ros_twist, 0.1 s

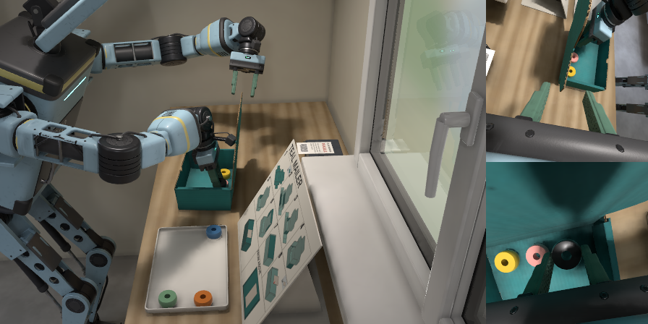R 565 -55 65, 25 0 -97, 1 -100 0, 42. L 625 197 245, -11 -62 -78, -99 -2 15, 50. Base. Camera 753 -1312 876, -8 86 -51, 100 8 -2

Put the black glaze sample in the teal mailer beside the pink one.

right_twist: {linear: {x: 0.000, y: -0.006, z: -0.114}, angular: {x: 0.00, y: 0.00, z: 0.00}}
right_gripper: {position: 0.034}
left_twist: {linear: {x: 0.000, y: 0.000, z: 0.000}, angular: {x: 0.00, y: 0.00, z: 0.00}}
left_gripper: {position: 0.050}
cmd_vel: {linear: {x: 0.000, y: 0.000}, angular: {z: 0.00}}
